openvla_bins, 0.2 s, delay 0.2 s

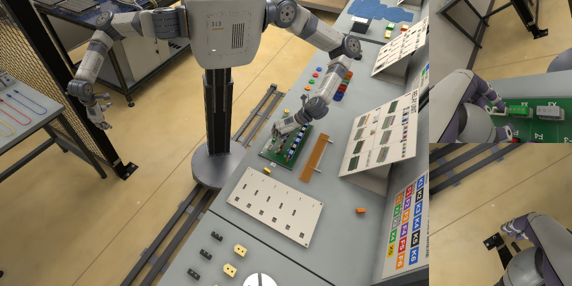R -526 -138 1166, 14 -9 99, -11 99 11, 96, tips 15 -12 123, 21 106 124, 4 106 125, -13 107 122, -28 104 102. L 305 -32 1102, -2 63 78, 100 2 1, 12, tips 15 -28 124, 15 -66 126, 6 -43 74, -10 -40 66, -21 -39 59. Base. Camera 910, -2 -63 -78

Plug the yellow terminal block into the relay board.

128 128 128 128 128 128 255 128 128 128 128 128 128 128 128 128 128 128 128 128 128 128 112 156 105 128 99 88 31 128 128 128 128 128 128 128 128 128 128 128 128 128 128 128 128 128 128
